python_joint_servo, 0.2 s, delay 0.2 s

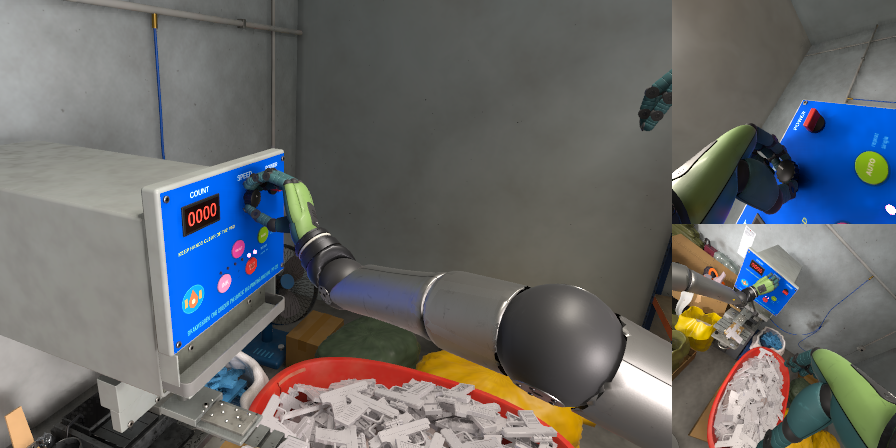R joints 133 16 -61 78 100 -108 46, 391 0 1509, 0 0 -100, 89 46 0, 96, tips 15 -12 123, 21 106 124, 4 106 125, -13 107 122, -28 104 102. L joints -62 144 33 61 -32 -51 121, 833 446 1347, 84 53 0, -30 48 -83, 21, tips 15 -29 123, 20 -66 125, 4 -64 124, -12 -60 122, -27 -62 109. Camera 165 754 1570, 76 -55 -34, -57 -82 5
right.servo_j([2.319, 0.278, -1.057, 1.360, 1.743, -1.885, 0.795])
right.gripper.move(0.096)
right.move_thumb(0.015, -0.012, 0.123)
right.move_index(0.021, 0.106, 0.124)
right.move_middle(0.004, 0.106, 0.125)
right.move_ring(-0.013, 0.107, 0.122)
right.move_little(-0.028, 0.104, 0.102)
left.servo_j([-1.078, 2.517, 0.580, 1.061, -0.552, -0.892, 2.103])
left.gripper.move(0.021)
left.move_thumb(0.015, -0.029, 0.123)
left.move_index(0.020, -0.066, 0.125)
left.move_middle(0.004, -0.064, 0.124)
left.move_ring(-0.012, -0.060, 0.122)
left.move_little(-0.027, -0.062, 0.109)

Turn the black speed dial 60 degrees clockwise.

right.servo_j([2.318, 0.280, -1.057, 1.361, 1.743, -1.885, 0.795])
left.servo_j([-0.959, 2.481, 0.530, 1.084, -0.774, -0.513, 1.859])
left.gripper.move(0.006)
left.move_thumb(0.018, -0.054, 0.114)
left.move_index(0.020, -0.047, 0.119)
left.move_middle(0.005, -0.057, 0.122)
